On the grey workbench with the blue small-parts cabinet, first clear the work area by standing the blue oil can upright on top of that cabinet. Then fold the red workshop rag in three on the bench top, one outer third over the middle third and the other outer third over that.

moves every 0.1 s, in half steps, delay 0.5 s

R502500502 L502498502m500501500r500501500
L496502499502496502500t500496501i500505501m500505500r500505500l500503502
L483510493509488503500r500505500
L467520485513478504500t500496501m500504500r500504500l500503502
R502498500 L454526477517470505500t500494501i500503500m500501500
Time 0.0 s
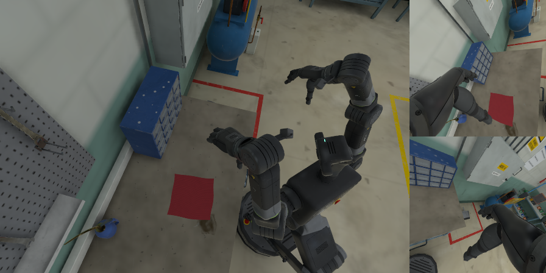C562 R596660393500600500450500587096t515488623i521606624m504606625r487607622l472604602e661669377 L524655328500600500550500413096t515512623i521394624m504394625r487393622l472396602e555674278

L448530476521466507500t500499500i500501500m500501500
L446530476522466509500i500499500
L446532476522464509500
L446532476522464509500
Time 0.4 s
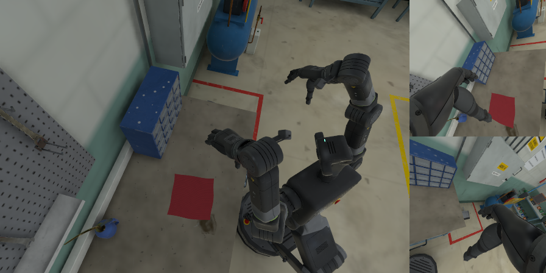C562 R596660394500600500450500587096t515488623i521606624m504606625r487607622l472604602e661669377 L521657326499600505556505417094t515508624i521399625m504399625r488398622l472399604e554677273

L444534476524464509500
L444534476522464509500
L444532476521464507500
L446532478521464507500
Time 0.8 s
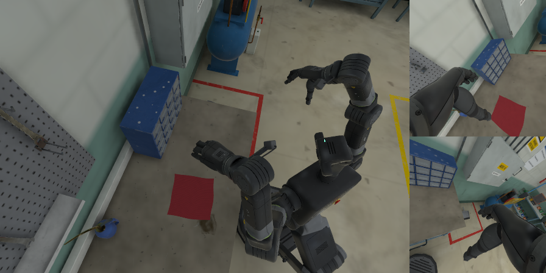C562 R596660393500600500450500587096t515488623i521606624m504606625r487607622l472604602e661669377 L510663322491598517573518434092t515507624i521399625m504399625r488399622l472399604e550686261

L446532478522464509500
L446534478522464509500
L446534478522464509500
L446534478521464507500
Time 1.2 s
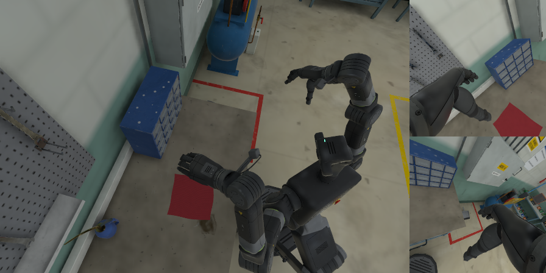C562 R596660393500600500450500587096t515488623i521606624m504606625r487607622l472604602e661669377 L498670317481594528585530457092t515507624i521399625m504399625r488399622l472399604e546696253

L446534478521464507500
L444534478521464507500e482548489
L444534480520464509500
L444534478520464509500
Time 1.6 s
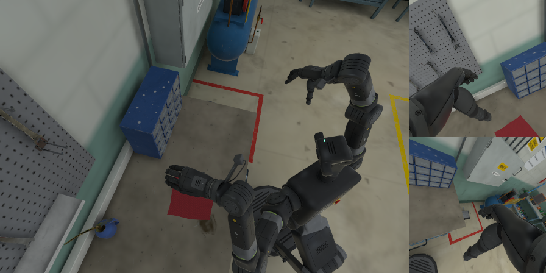C562 R596659393500600500450500587096t515488623i521606624m504606625r487607622l472604602e662669377 L487677313468588536590540483092t515507624i521399625m504399625r488399622l472399604e543706247

L446534480521464507500
L446534480521464507500
L444534480521464507500
L444534480521464507500
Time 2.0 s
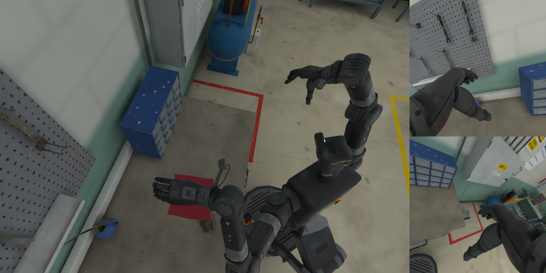C562 R596660393500600500450500587096t515488623i521606624m504606625r487607622l472604602e662669377 L475683308455580539589544511092t515507624i521399625m504399625r488399622l472399604e539716245

L444534480521462507500
L446534480522462509500
L446534480522464509500
L444536480522464509500
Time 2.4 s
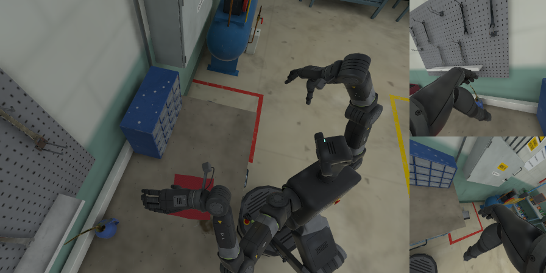C562 R596659393500600500450500587096t515488623i521606624m504606625r487607622l472604602e662669377 L464690304442572538581545538092t515507624i521399625m504399625r488399622l472399604e535724245

L442536481521464507500e482508517
L443538482521464507500
L442540481521464507500
L443542482521464507500
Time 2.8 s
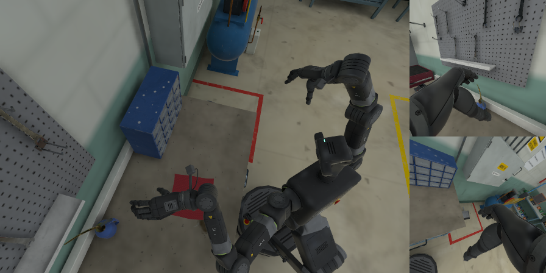C562 R596659393500600500450500587096t515488623i521606624m504606625r487607622l472604602e662669377 L452697299430563533566541563092t515507624i521399625m504399625r488399622l472399604e532728247

L442544481521462507500
L443544482522464509500
L442546481522464509500
L440550481522464509500
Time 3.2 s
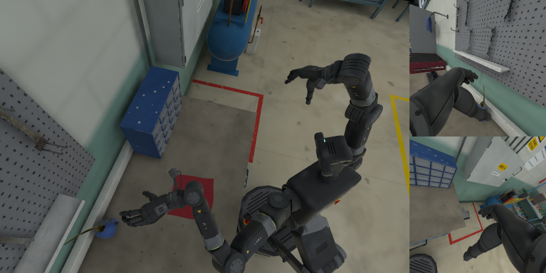C562 R596659393500600500450500587096t515488623i521606624m504606625r487607622l472604602e662669377 L441704295420556523547533582092t515507624i521399625m504399625r488399622l472399604e528730251

L440558481521462507500
L438564481521464507500
L439574483521464507500
L441584483519466507500
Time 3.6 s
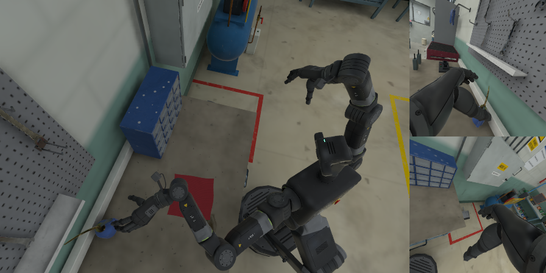C562 R596660393500600500450500587096t515488623i521606624m504606625r487607622l472604602e662669377 L429713290413549511524522594092t515507624i521399625m504399625r488399622l472399604e521737259

L449592486515472506500
L464590487511482504500
L481566493505490503500
L495530497502496502500
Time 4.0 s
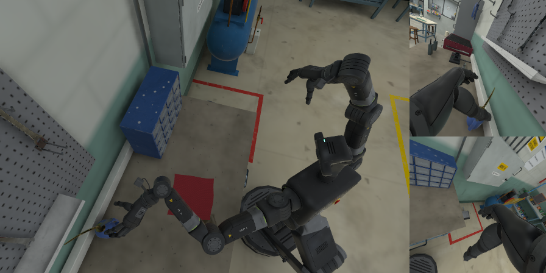C562 R596660393500600500450500587096t515488623i521606624m504606625r487607622l472604602e662669377 L416725286411545496500508600092t515507624i521399625m504399625r488399622l472399604e514747274

L502504498
hold
hold
hold
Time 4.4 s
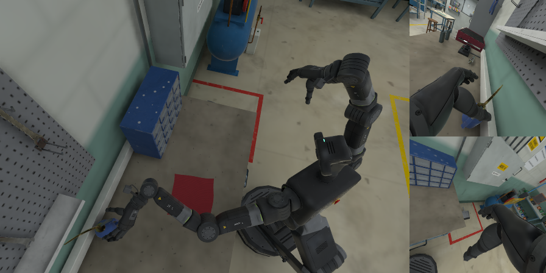C562 R595660394500600500450500587096t515488623i521606624m504606625r487607622l472604602e662669377 L408742283410543487486500599092t515507624i521399625m504399625r488399622l472399604e512754282

hold
L504494499
L506492501
hold
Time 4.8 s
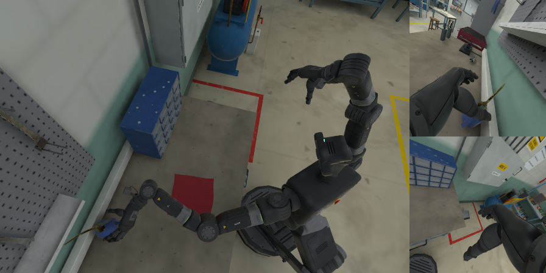C562 R596660394500600500450500587096t515488623i521606624m504606625r487607622l472604602e662669377 L408743283410542487486500599092t515507624i521399625m504399625r488399622l472399604e512754282

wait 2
L491522497
L481548495
L471576494
L465586495
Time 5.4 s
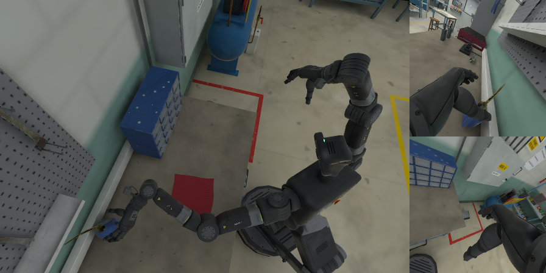C562 R596660394500600500450500587096t515488623i521606624m504606625r487607622l472604602e662669377 L408743283410542487486500599092t515507624i521399625m504399625r488399622l472399604e512754282

L465590497
L467588497
L471580496
L475570496
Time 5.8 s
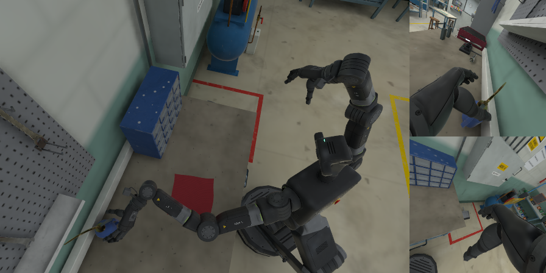C562 R596660393500600500450500587096t515488623i521606624m504606625r487607622l472604602e662669377 L405749283410542487486500599092t515507624i521399625m504399625r488399622l472399604e512756283

L481554497
L485542496
L493522497
L500508498
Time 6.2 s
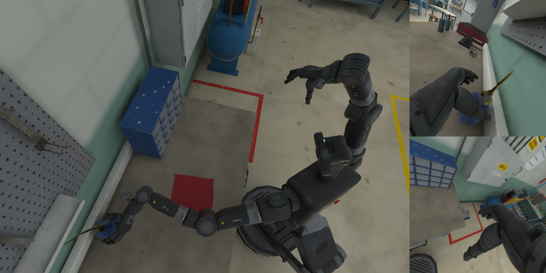C562 R595660394500600500450500587096t515488623i521606624m504606625r487607622l472604602e662669377 L398767282410542487486500599092t515507624i521399625m504399625r488399622l472399604e511760291

hold
hold
hold
hold
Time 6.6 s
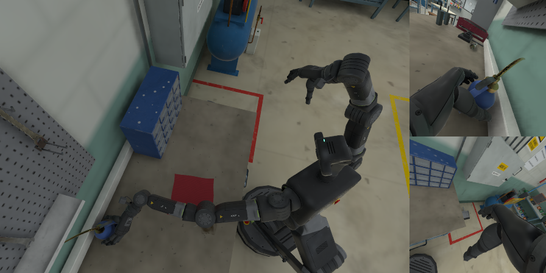C562 R596660394500600500450500587096t515488623i521606624m504606625r487607622l472604602e662669377 L394777281410542487486500599093t515507624i521399625m504399625r488399622l472399604e510760299

Lt499499500
L506494499
Lt499499501
hold
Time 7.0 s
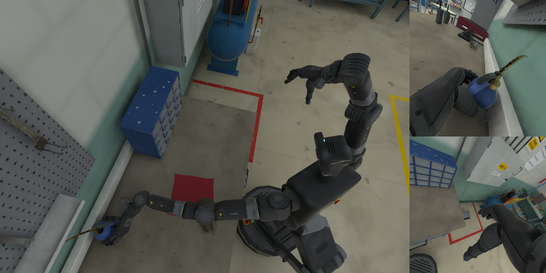C562 R596660394500600500450500587096t515488623i521606624m504606625r487607622l472604602e662669377 L393778281410542487486500599093t515507624i521399625m504399625r488399622l472399604e510760300

hold
Lt501500500
hold
Lt501502500i500506500m500506500r500506500l500504502
Li500511500m500511500r500511500l501509504
Li500512500m500512500r500512500l501510504
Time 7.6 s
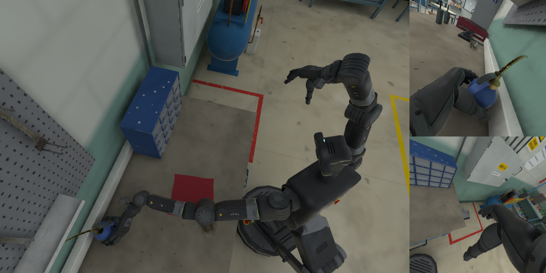C562 R595660394500600500450500587096t515488623i521606624m504606625r487607622l472604602e662669377 L394778281410542487486500599092t514506625i521399625m504399625r488399622l472399604e510760299

Li500511500m500512500r500512500l501510503
Lt500498500i500501500m500499500r500504500
Lt500481503i500505500m500501499l500501500
Lt501465502i499513500m500505499
Lt501469500i499515499m500509499r500502500l500501500
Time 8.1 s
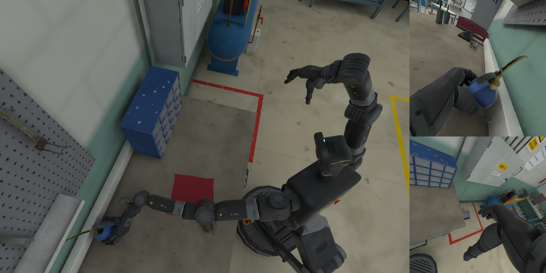C562 R595660394500600500450500587096t515488623i521606624m504606625r487607622l472604602e662669377 L394778281410542487486500599084t515508624i521408625m504409625r488409622l473407608e510760299

Lt501474499i500517499m500509500r500503500
Lt501474499i500519499
L510484497t501472498i500519499m500509499l500501500
L516460496t501470498i499520499m500510499
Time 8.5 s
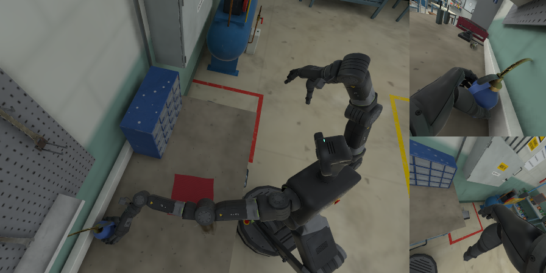C562 R596660394500600500450500587096t515488623i521606624m504606625r487607622l472604602e662669377 L394778281410542487486500599070t515498626i521412625m504412625r488414622l473412609e510760299

L523432494500502502500t502468497i499520498
L530410495t504467497i499520498r500505500l500501500e503484441
L538400508t505465497i500521498m501510499
L543402528
L547418556t504463496i500522497m501511498r500505499
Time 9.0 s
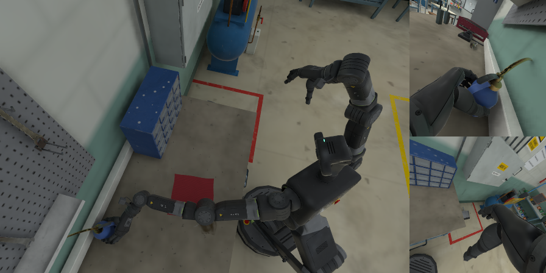C562 R595660394500600500450500587096t515488623i521606624m504606625r487607622l472604602e662669377 L394777281411543487486500599069t514497626i521413626m504413625r487416622l473415609e510761296

L551434579t503461495i500523497m500511498
L551448597
L552456603t503459494i499524497r500503500
L552456603
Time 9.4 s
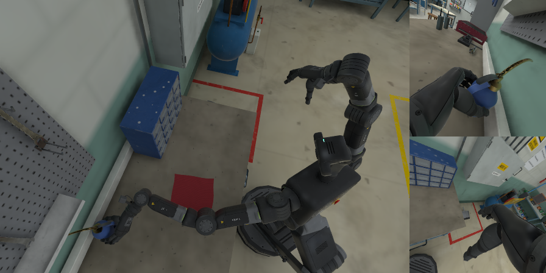C562 R596659393500600500450500587096t515488623i521606624m504606625r487607622l472604602e662669377 L399761282410542488486500599069t515497626i521413626m504413625r487417622l473416609e511758287

L553456605
L553456605e494492568
L553456607e497488571
L549458598
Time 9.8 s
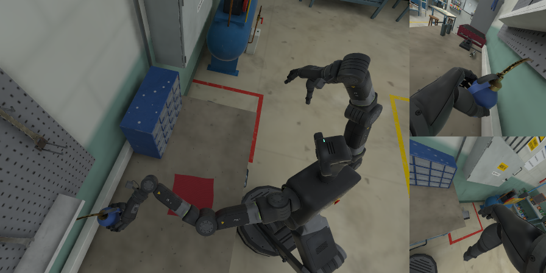C562 R595660394500600500450500587096t515488623i521606624m504606625r487607622l472604602e662669377 L408750297410543488487500599069t515498626i521414626m504414625r487418621l473416609e511758291

L544462588
L534470564
L519482533
hold
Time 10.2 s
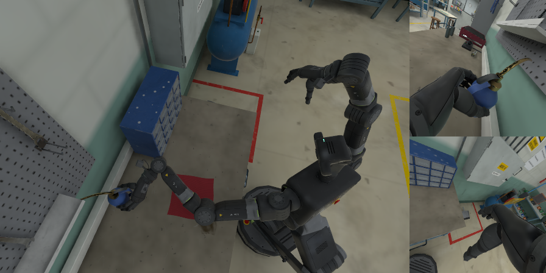C562 R595660394500600500450500587096t515488623i521606624m504606625r487607622l472604602e662669377 L418743317410543488486500599068t515497625i520414625m503414625r487417621l473416609e510758303

hold
hold
hold
hold
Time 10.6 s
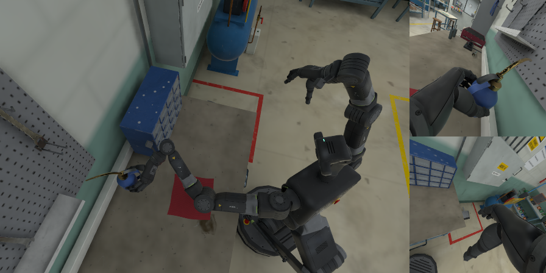C562 R596660394500600500450500587096t515488623i521606624m504606625r487607622l472604602e662669377 L425737332410542488487500599068t515497625i520414625m503414625r487417621l473416609e510756314

R506496499 L506490499
R507486495e497490494 L506482497e505494507
R507472493e499476492 L505468495e510484515
R509458493502500502500e501462492 L505454495502500502500e515468520
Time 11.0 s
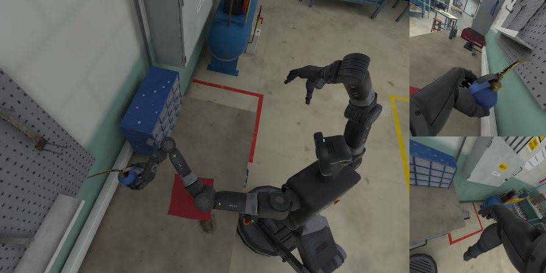C562 R595660393500600500450500587096t515488623i521606624m504606625r487607622l472604602e662669377 L425737332410542488487500599068t515497625i520414625m503414625r487417621l473416609e510756314

R509450495e494458487 L506446497e517458520
R506442497e482458474 L506436499e518448524
R504442497e480456473 L504440499e517444520
R502444500e482456476 L504442499e517444516
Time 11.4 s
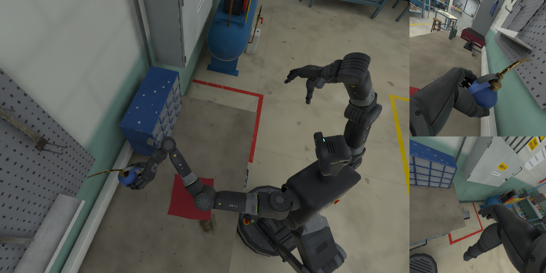C562 R596658393500600500450500587096t515488623i521606624m504606625r487607622l472604602e662666376 L425736332410542488487500599068t515497625i520414625m503414625r487417621l473416609e511755315

R504450499e492454485 L504448499e516444512
R504452501e494454487 L504446501e514444512
R504452501e492456487 L504448501e514442510
R504452501e490456485 L504448499e513442508
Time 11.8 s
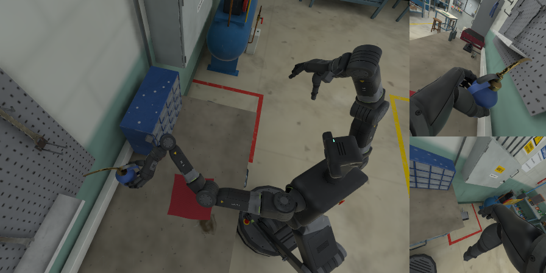C562 R596648392499600501450499587096t515488623i521606624m504606625r487607622l472604602e660658372 L425725332410542488487499599068t515497625i520414625m503414625r487417621l473416609e514746318

R504454499e495456491 L504450499e511444506
R504454499e494456489 L504452499e511444508
R504454501e492458487 L504450501e511444508
R504454501e488458486 L504450501e511444508
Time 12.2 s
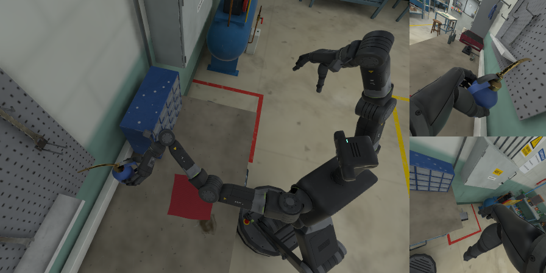C562 R596638392500600501450499587096t515488623i521606624m504606625r487607622l472604602e659649370 L425716332410542488487499599068t515497625i520414625m503414625r487417621l473416609e517735321

R504456501e490460489 L504452499t502459495i501524497r501504500e509446507
R504458499500500500500e493458493 L504454499e509448505
R504458501e495458493 L504454499e509448505
R504456501e490458489 L504452499e509448507
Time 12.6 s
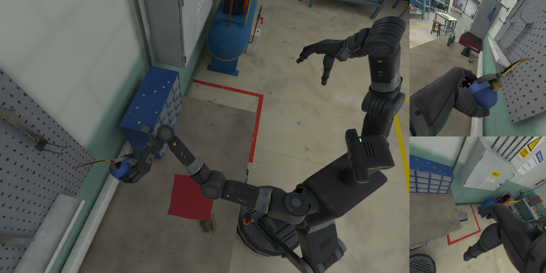C562 R596629392500600501450499587096t515488623i521606624m504606625r487607622l472604602e659640368 L425707332410542488486499599068t515497625i520414625m503414625r487417621l473416609e519725322

R504456501e491460491 L504454501498500500500e507448507
R504460499e498458500 L504456501e507450507
R504468501e515456518 L504464499e507458505
R504478501498500500500e517464522 L506474499e507472505
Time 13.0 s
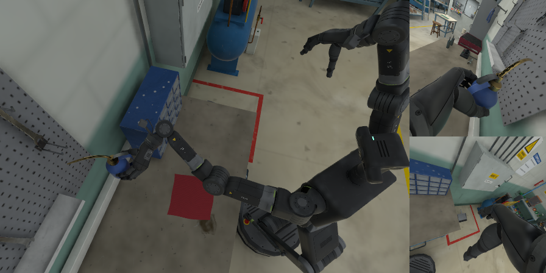C562 R596621393500600500450500587096t515488623i521606624m504606625r487607622l472604602e658632367 L425699332410542488486499599068t514497625i521414626m504414625r488417622l473416609e521715323

Re508482513
Lt504459495
hold
hold
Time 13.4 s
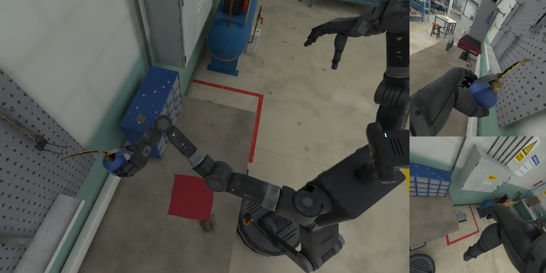C562 R595613393500600500450500587096t515488623i521606624m504606625r487607622l472604602e659624367 L425691332410542488486500599068t514497625i521414626m504414625r488417622l473416609e522706325

L504492497
hold
L509494509500506500500
L515494522500514500500t505459495r500505500
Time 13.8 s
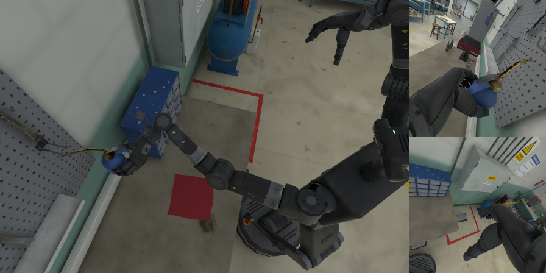C562 R595612394500600499450501587096t515488623i521606624m504606625r487607622l472604602e660622370 L425690333410542488487500599068t514497625i521414626m504414625r488417622l473416609e523705325

L520496537500526500500
L524496549500534502500
L527498557500540502500
L527496559500542502500i499524497r500503500
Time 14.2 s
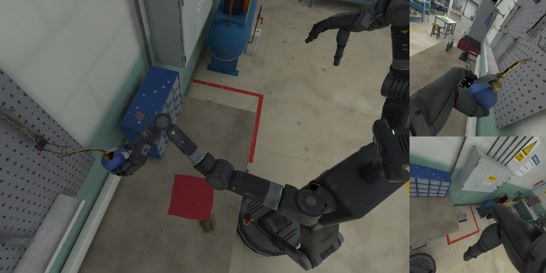C562 R595612393500600500450500587096t515488623i521606624m504606625r487607622l472604602e660622370 L425689332410542488487500599068t514497625i521414626m504414625r488417622l473416609e523705325

L525496559500542500500
L523496559500542500500
L521498559500542500500
L521498559500542500500
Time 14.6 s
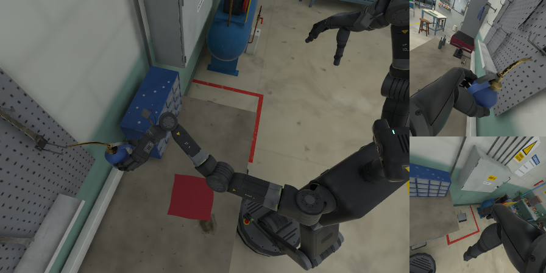C562 R595612394500600499450500587096t515488623i521606624m504606625r487607622l472604602e660622369 L428690341409542504504500600068t515497625i521414626m504414625r487418622l473416609e524714323

L519496558500540500500
L517496560500542502500
L515496560500542502500e498510488
L513500561500542502500
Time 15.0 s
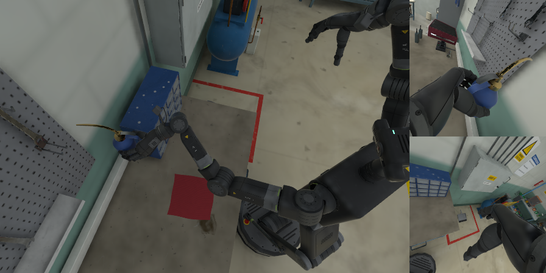C562 R595612394500600499450500587096t515488623i521606624m504606625r487607622l472604602e660622369 L432690354414542529532500595068t515497625i521414626m504414625r487418622l473416609e526721321

L511498557500540500500
L507498558502542500500
L505498558502542500500
L501500561500542500500
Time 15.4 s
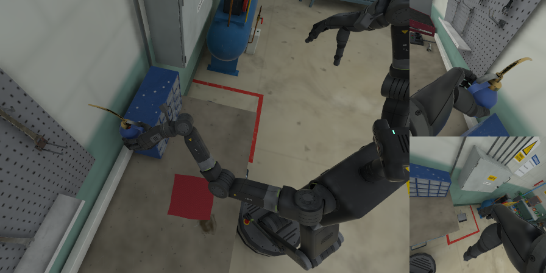C562 R595612394500600499450500587096t515488623i521606624m504606625r487607622l472604602e660622369 L435691366425542551557500582068t515497625i521414625m504414625r487418622l473416609e527724320

L497498559500542502500
L495500559500542502500
L495502557500540500500
L495506557500540500500
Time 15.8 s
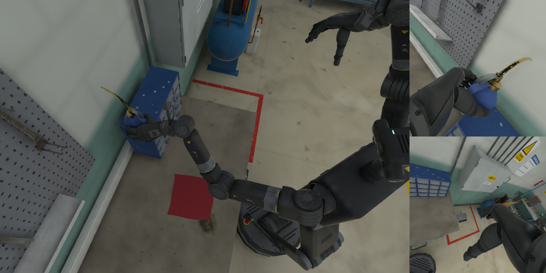C562 R595612393500600500450500587096t515488623i521606624m504606625r487607622l472604602e660622369 L437692379442542570577500564068t515497625i521414625m504414625r487418622l473416609e526724320

L497516547502532500500t502459495
L499530531502522500500
L500528514
L503514504500504500500
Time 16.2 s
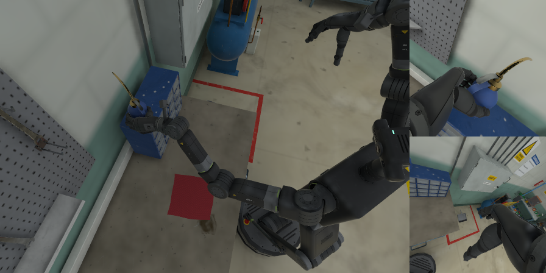C562 R595612394500600500450500587096t515488623i521606624m504606625r487607622l472604602e660622369 L436693392463542583592500540068t515497625i521414625m504414625r487418622l473416609e525720321

hold
hold
L504494497
L504496497
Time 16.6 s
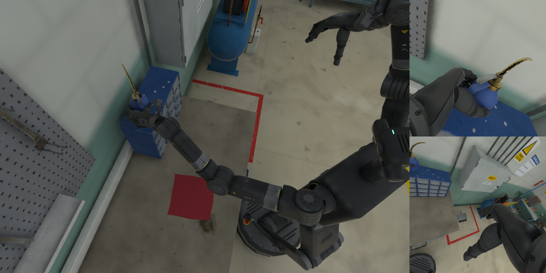C562 R595612394500600499450500587096t515488623i521606624m504606625r487607622l472604602e660622369 L435698400480542589598500522068t515497625i521414626m504414625r487417622l473416609e525718322

L504500497
L504504499
L504508499
L504508499
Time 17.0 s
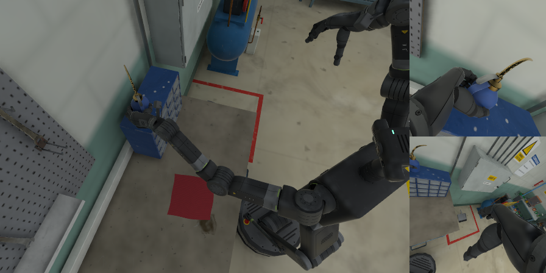C562 R595612394500600500450500587096t515488623i521606624m504606625r487607622l472604602e660622369 L435699401481542589598500521068t514497625i521414626m504414625r487417622l473416609e525718322

L504508497
L504506497
L504508499
L504508499
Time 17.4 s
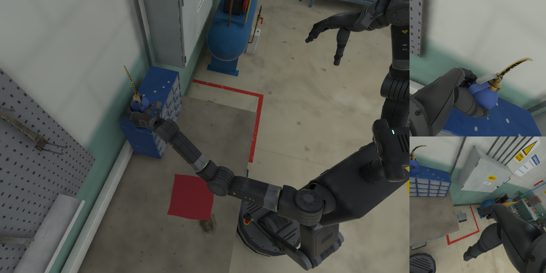C562 R595612394500600500450500587096t515488623i521606624m504606625r487607622l472604602e660622369 L435700401481542589598500521068t514497625i521414626m504414625r487417622l473416609e525719322

L504494499
L504494499t503459495m501511499r500505499
hold
hold
